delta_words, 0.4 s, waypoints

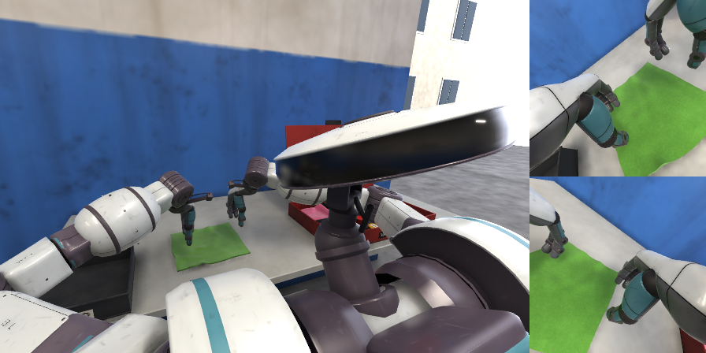R -103 448 936, -3 100 -1, -50 -1 87, 60, tips 21 18 154, 30 98 155, 6 98 154. L -267 468 829, 2 100 2, 28 1 -96, 60, tips 21 -18 153, 29 -100 154, 6 -97 154. Base. Camera 1361, 1 28 96, 100 -2 0

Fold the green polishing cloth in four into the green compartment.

R left 20 down 18 near 4 ccw 2 close 1t500500500i500500500m500500500 L left 33 down 2 away 13 ccw 5 tipright 1 close 3t500499500i500502500m499501500 B500500500
